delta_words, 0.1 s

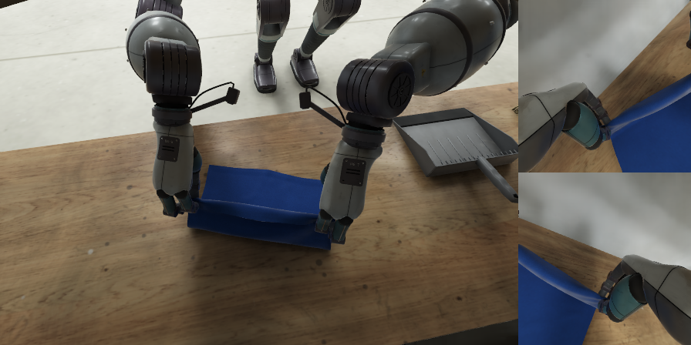R -144 500 268, 0 100 -1, -19 -1 -98, 2, tips 22 47 152, 30 70 154, 6 68 153. L 125 494 221, 0 100 0, 19 0 98, 3, tips 22 -48 151, 30 -71 154, 6 -70 153. Camera 607, -1 83 55, 100 1 0

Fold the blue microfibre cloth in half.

R right 7 down 13 away 36 tipaway 0 close 2t500507498i500495498m500498499 L right 7 down 14 away 40 tipaway 0 close 3t501496499i500505499m500500500
